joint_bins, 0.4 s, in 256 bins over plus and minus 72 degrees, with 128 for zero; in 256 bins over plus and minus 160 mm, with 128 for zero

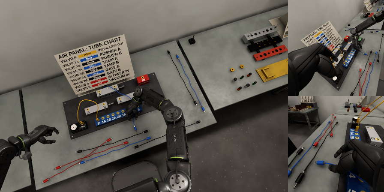R joints 67 27 -100 50 136 -77 -62, 468 -142 59, -62 2 -79, 11 99 -7, 14, tips 12 20 104, 12 58 106, 6 37 62, -9 34 55, -19 34 49. L joints 75 76 -58 117 112 -67 13, 433 218 379, -24 -35 -91, -82 57 0, 14, tips 12 -21 105, 13 -58 105, 5 -37 62, -8 -34 55, -18 -33 50. Torso joints 848. Base. Camera 186 -123 1220, 33 -11 -94, -34 -94 -1

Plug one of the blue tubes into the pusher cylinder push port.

128 134 123 144 128 138 128 44 128 128 128 128 128 128 128 128 128 128 128 128 128 128 128 128 128 128 128 128 128 128 44 128 128 128 128 128 128 128 128 128 128 128 128 128 128 128 129 128 128 128
